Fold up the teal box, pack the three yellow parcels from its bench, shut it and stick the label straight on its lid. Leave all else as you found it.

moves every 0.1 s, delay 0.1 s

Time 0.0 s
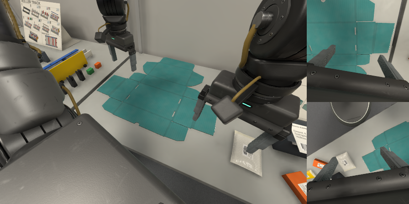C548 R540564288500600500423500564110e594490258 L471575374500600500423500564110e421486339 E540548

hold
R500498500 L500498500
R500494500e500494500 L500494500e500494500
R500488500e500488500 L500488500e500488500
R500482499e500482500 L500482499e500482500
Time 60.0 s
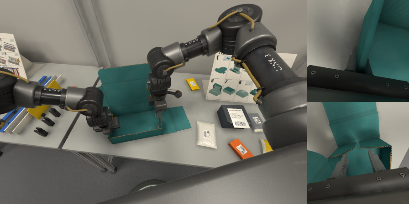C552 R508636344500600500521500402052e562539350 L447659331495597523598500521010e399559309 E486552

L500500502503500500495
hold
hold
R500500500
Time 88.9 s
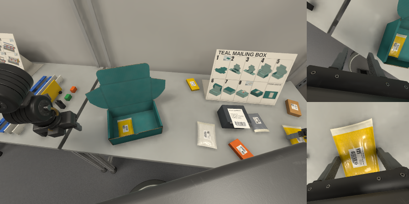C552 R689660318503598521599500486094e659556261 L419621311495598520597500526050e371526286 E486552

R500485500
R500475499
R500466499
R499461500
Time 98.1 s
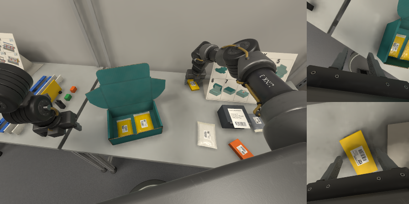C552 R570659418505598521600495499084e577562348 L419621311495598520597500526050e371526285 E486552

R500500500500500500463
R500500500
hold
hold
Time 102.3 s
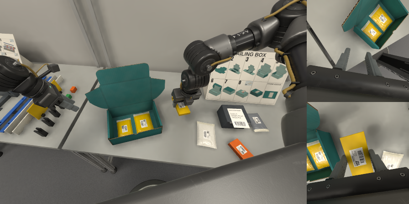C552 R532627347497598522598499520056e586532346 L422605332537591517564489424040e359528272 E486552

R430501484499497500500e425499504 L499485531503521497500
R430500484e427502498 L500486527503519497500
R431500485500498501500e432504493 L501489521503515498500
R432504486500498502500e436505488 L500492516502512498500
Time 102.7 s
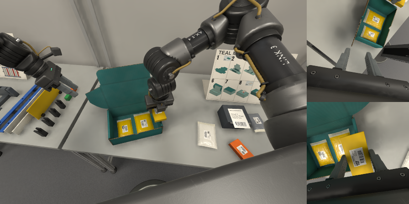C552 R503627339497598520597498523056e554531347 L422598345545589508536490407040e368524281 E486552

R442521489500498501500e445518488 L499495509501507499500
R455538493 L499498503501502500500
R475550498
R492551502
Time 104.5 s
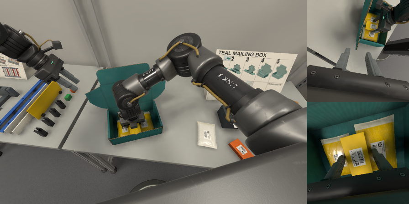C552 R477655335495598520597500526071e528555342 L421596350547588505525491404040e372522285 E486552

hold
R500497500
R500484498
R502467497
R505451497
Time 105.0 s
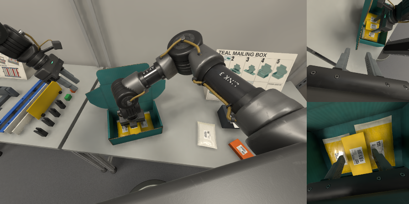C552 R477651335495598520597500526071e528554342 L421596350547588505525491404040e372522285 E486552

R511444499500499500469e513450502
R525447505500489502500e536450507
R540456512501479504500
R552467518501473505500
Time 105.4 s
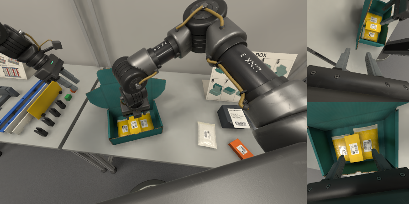C552 R484629336491597520593502536061e536536345 L422596350548588505525491404040e373522285 E486552

R556475521501472505500
R558477522501472506500
R556477520501472506500
R555477520501472505500e595500478
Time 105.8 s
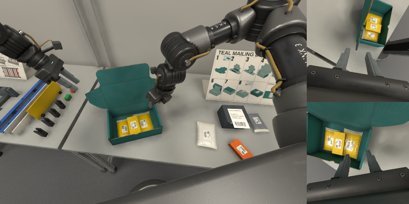C552 R507618344475596515572508569040e573529347 L421596350547588505525491404040e372522285 E486552

R552476522501471505500e582498471
R539474530501467506500e559498474
R522473538502462507500e530496484
R500473545502461508500
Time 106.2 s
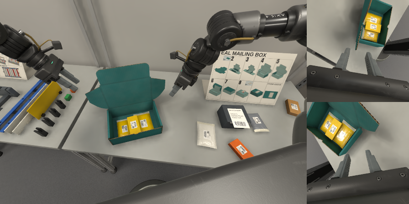C552 R525607356463593502533511594040e607529337 L421596350547588505526492404040e371522285 E486552

R484474546502462508500
R478478539502468506500
R482483530502475504500
R491490517501486502500
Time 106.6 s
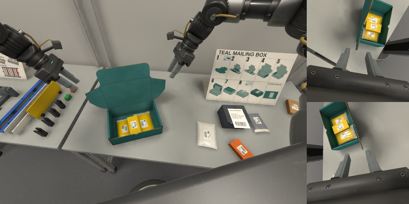C552 R521597373457589484482510598040e599524339 L422596350547588505526491404040e372522285 E486552

hold
hold
hold
hold
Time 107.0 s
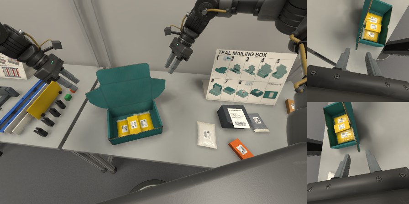C552 R519595376457588481475509596040e591522342 L421596350547588505526491404040e372522285 E486552

hold
hold
R499500499
R499500499
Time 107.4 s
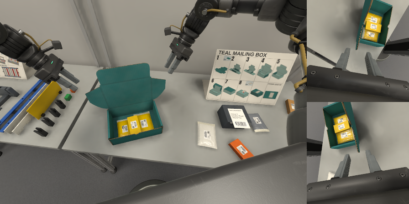C552 R519596376457588481475509596040e592522341 L422596350547588505525491404040e372522285 E486552

hold
hold
hold
R495512497 L506512501
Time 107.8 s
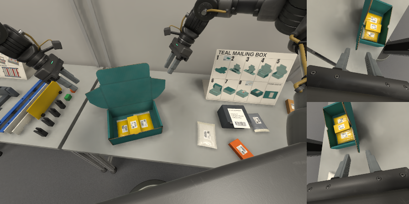C552 R519596376457588481475509596040e592522342 L421596350547588505525491404040e372522285 E486552

R489524494 L514524502
R486533493 L519533502500501500500
R484534493500501501500 L520534503
R486531493 L517531502
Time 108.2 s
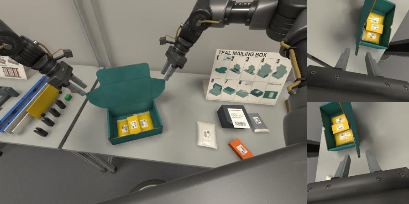C552 R514606373457588481475509596040e590528344 L427606351547588504525491403040e373527288 E486552

R489524494500500500460 L513524501500500500460
R493513496 L508513500
hold
hold
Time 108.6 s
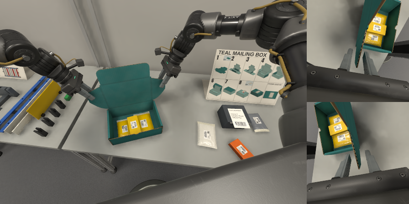C552 R510614371457588481475509596030e588534346 L432615351547588504524491403020e375534292 E486552

hold
hold
hold
hold
R500500499500502500500 L500500499500498500500
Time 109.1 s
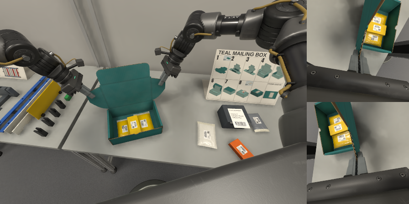C552 R510614371457588481475509596003e588534346 L432615351547588504525491403002e375534292 E486552

R501499496501512499500 L502499495500488501500
R501499491501524498500 L504499491500476502500
R499499485501538497500e524503493 L508499487499462503500
R497499480501549496500e515499495 L512499484498452504500
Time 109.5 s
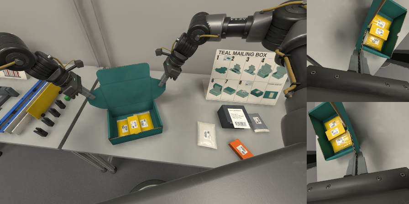C552 R510614369456589492499508600003e592535344 L433614349543589515547492412002e371535289 E486552

R493499480501551496500e497498501 L515499486498449504500
R490499483501549496500 L516499489498451504500
R487500486500547496500 L517500494498452504500
R485500488500547496500 L519500497498453504500
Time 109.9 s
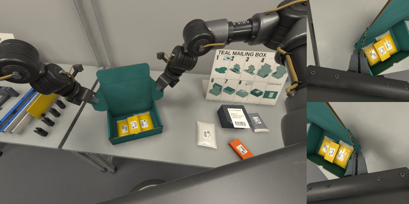C552 R508613362467591524566505575003e592534345 L439614344518591537594495466002e372533290 E486552

R483500490501547496500e420473505 L520500499498453504500e571475542
R482501492501546496500e409462494 L520501502498454504500e584463535
R483501495501541496500e419468487 L517501504498459504500e582465525
R487501498500530497500e445485489 L512501504499470503500
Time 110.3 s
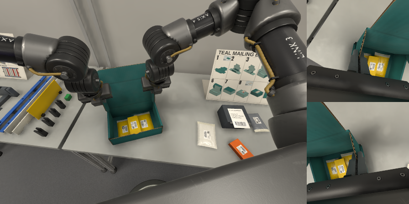C552 R501613358495592539599499516003e560523346 L446614344486592537594500534002e400522306 E486552

R492501499500516499500 L507501503499484502500
R498501500500502500500 L502501501499498500500e502504502
R504501500499487501500 L497501499500513499500
R510500501499472502500 L491501496500528497500
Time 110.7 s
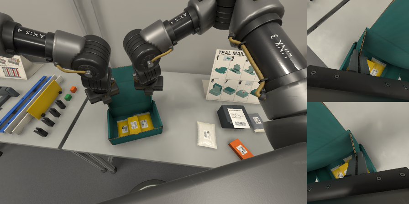C552 R499613357503592540600498498003e546519343 L448614344478592533587502550002e415518309 E486552

R514501503499461503500 L487501496500539496500
R516501506498455504500 L484501498500545496500
R514501508498458504528e575517499 L484501500500543496528
R510501507499469503500e551513496 L488501501500532497500
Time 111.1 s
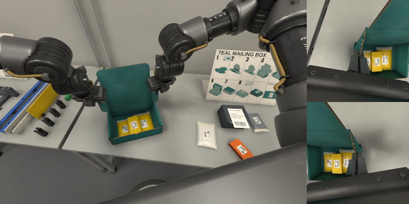C552 R505613359477592532585503553003e571523346 L442614343504592539600498495002e391522301 E486552

R508495504500480502538e532504494 L491495499500521498538
R511480498500490501500 L491481493500510499500
R515469494497499501516 L490469488498501497521e487479479
R517468495491511502500 L487468488493489494500
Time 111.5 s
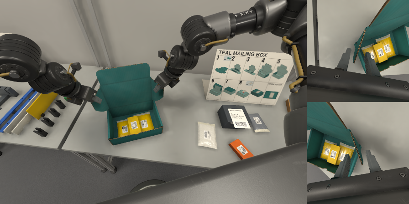C552 R509608359467591524568505573043e589524342 L438609341517592537595495469041e377524290 E486552

R517477499484522503500 L485477492487477490500
R514488505477533504500 L486488498482466485500
R510496508472540505500 L488496502478460483500
R508500509471542505500 L488499504477459482500
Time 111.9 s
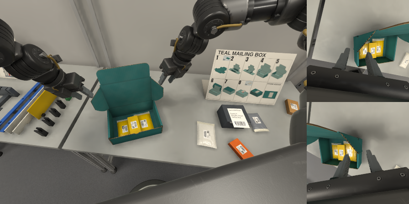C552 R516600360469594512589524540043e595519340 L432600339522594525597475508041e372519284 E486552

R508500508472542505500e507511501 L489500503478459482500
R508500507472541505500e507513501 L491500502478458483500
R507502507472542505500e510518501 L491502503477458482500
R506506509472542505500e511523501 L491506506478458482500
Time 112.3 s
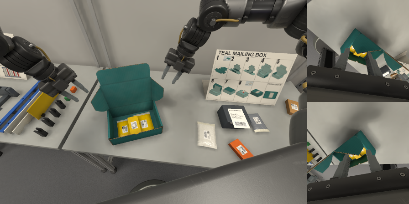C552 R519600363463593493589533470043e599524340 L428600340536593511564467570041e368524282 E486552

R504511512472542505500e515526500 L490511509478458482500
R502517513472542506500 L491517510478458482500
R500519512472540506500 L494519510478460482500
R496519510472537506500 L499519510479463482500
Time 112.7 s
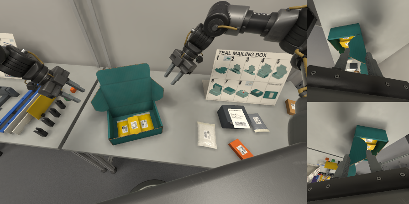C552 R520606368448584483550514415043e604535340 L424606343554584510503486599041e363536279 E486552

R489516507475525510500 L507515511483475480500
R480511501483499517500 L517510511492501476500e509525511
R479505498491483520500 L520505509501517478500
R486502499496486513500 L512503506503514487500
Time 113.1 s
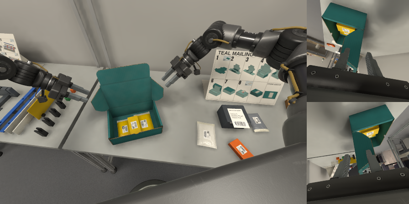C552 R514611370431566470533491406043e604550341 L429611348575566506483510598041e362549280 E486552

hold
L500498497501501499500
hold
R501499499
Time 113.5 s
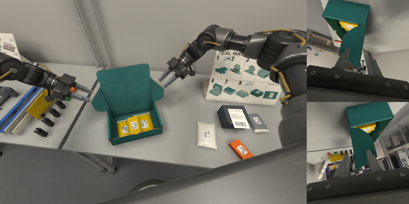C552 R512611370430560462541491409043e599552343 L431612349580560501493508599041e365552284 E486552

L500501502
hold
R500501501
R501500501
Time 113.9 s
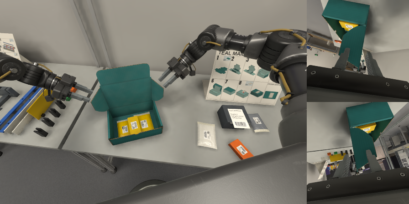C552 R513612370430560462541491409043e599552343 L431612349580560501492509599041e366551283 E486552

R501500500
hold
hold
hold
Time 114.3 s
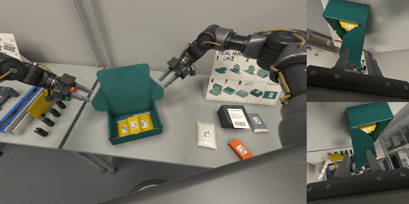C552 R513612370430560463541491409043e599552343 L431612349580560501492508599041e365552284 E486552

R500500500500500501500 L501500501500500500478
R496500498498500505500 L506500507500498498500
R492500497496501509500 L512501513500496495468
R486500496494501512500 L516502515501493492500
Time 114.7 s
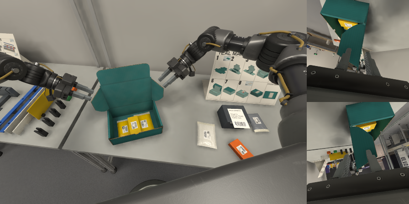C552 R512612370427556462541492409043e599553343 L432612351581558502491509599027e366552285 E486552

R481500495494502514500 L517501512501491491500
R477500492493502516500 L514500507501493490500
R477499490493502517500 L511499503502497489500
R477499491493502517500 L507499502503498488500
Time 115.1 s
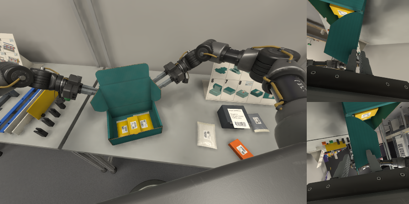C552 R504612367416536459541491409043e600564342 L439612355587547511483509598009e366561283 E486552

R479499492493501516500 L505499501502499488500
R485500494495501511500 L503500500502499492500
R490500496498501505460 L502500500501500496500
R494500499499504501460 L501500499500500498500
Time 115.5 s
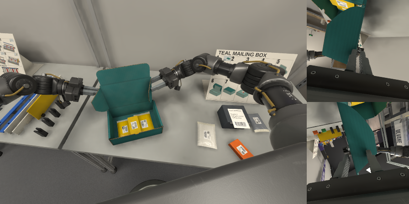C552 R496612364411517458541491409043e598577339 L440612355593535514482509598009e366568281 E486552

R496500501500506500463
R497500503500508500500
R497500506500509499500 L499499500
R497500508500509499500 L493500499
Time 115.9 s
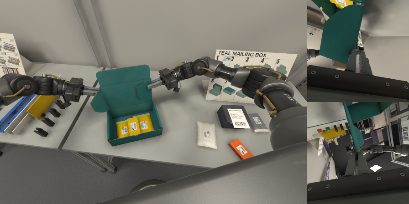C552 R494612365407516466533491406005e600580337 L440612355593534513483509598009e366569281 E486552

R498500507500507499500 L489500496500500500521
R499500505500505500500 L492499491500504500500
L498499487501507499500
L503499490501507499500
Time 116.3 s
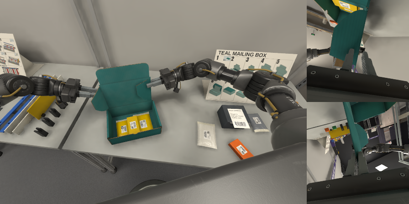C552 R494612368405517474525491404005e602583335 L437612353594533510486509599028e365568280 E486552

L505500496500506500500
L510499501
L514500504
L515500503
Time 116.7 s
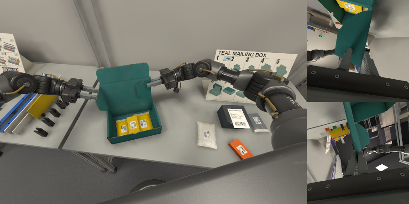C552 R494612368405517474525491403005e602583335 L440612352594533504493509599030e366567283 E486552

L514500502
L512500501
L510500501500501499500
L508500500
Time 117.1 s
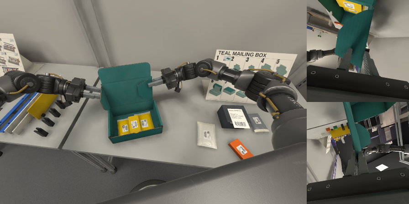C552 R495612369405517475524491403005e603583335 L443612353594533505492509599030e367568284 E486552

hold
hold
L502498499
L497496499
L490494501
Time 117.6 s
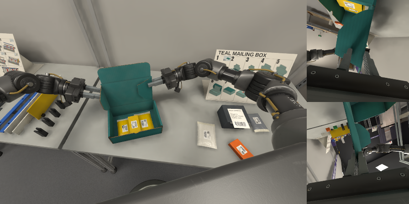C552 R495612368405517474524491403005e603583335 L442611352594533504492509599030e367568284 E486552

L486493502
L489495502
hold
hold
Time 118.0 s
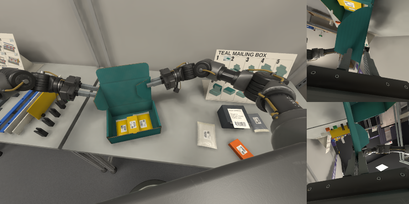C552 R494612368405517475524491403005e603583335 L438609353595532504493509599030e367565284 E486552

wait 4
L501499500
hold
hold
hold
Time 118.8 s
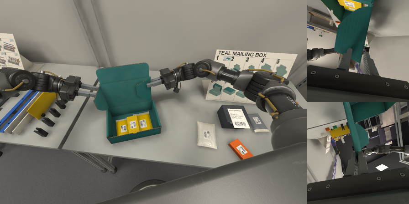C552 R494612368405517474524491403005e603583335 L438609353594533504493509599030e367565284 E486552

L505504502500501500500
L511508505
L513507505500501500500
L512503502
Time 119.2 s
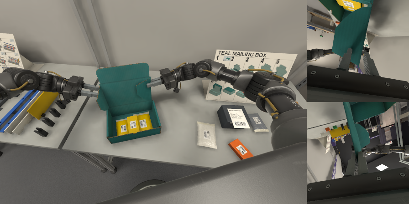C552 R494612368405517475524491403005e603583335 L441611354595532503494509599030e369566286 E486552

L508501501
L504501500
hold
hold
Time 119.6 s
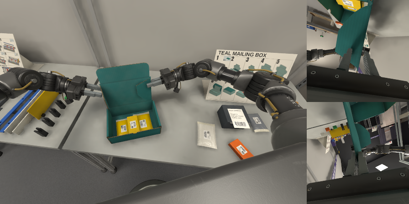C552 R494612368405517474524491403005e603583335 L443611355595532502495508599030e370567287 E486552

R501500492508500501500e509497497 L504502492507503502500
R503501484516500503500e517499492 L506503484516506504500
R505504476524500505500e523502487 L508504477523508506500
R506507472528500506500e524504484 L509506473527509508500
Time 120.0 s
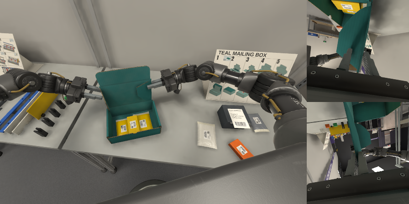C552 R495612364404518477524507403005e606582333 L444612351593536502500494600030e368566285 E486552

R506512471530500506500 L508510473530510509500
R506515472529500506500 L508513474529510510500e486489484
R505518475528500506500 L507515477527509511500
R504520478526500505500 L506515481525508510500
